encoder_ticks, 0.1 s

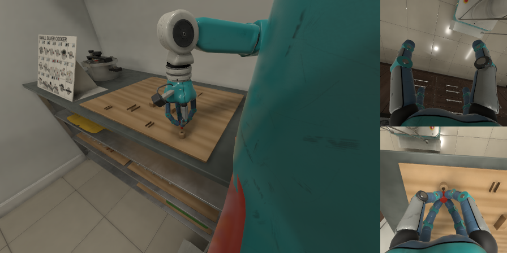R joints 16 65 -32 132 63 -95 96, 298 -332 74, 0 0 -100, 76 -65 -1, 10, tips 0 -12 123, 12 0 123, 0 12 123, -12 0 123. L joints 60 80 -71 138 -100 78 -48, 302 298 145, 0 0 -100, -50 -87 0, 126, tips 0 73 123, 73 0 123, 0 -73 123, -73 0 123. Torso joints 511. Base. Head -60 38. Camera 119 -75 297, 39 -68 -62, -87 -50 0
2232,2787,1689,3544,2763,970,3141,10,0,-12,123,12,0,123,0,12,123,-12,0,123,2733,2963,1241,3622,911,2936,1504,126,0,73,123,73,0,123,0,-73,123,-73,0,123,511,0,0,2048,1366,2480

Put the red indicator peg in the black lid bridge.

2238,2788,1693,3549,2772,963,3145,0,0,-5,120,2,0,118,0,2,118,-1,0,118,2733,2963,1241,3622,911,2936,1504,126,0,73,123,73,0,123,0,-73,123,-73,0,123,511,0,0,2048,1368,2480
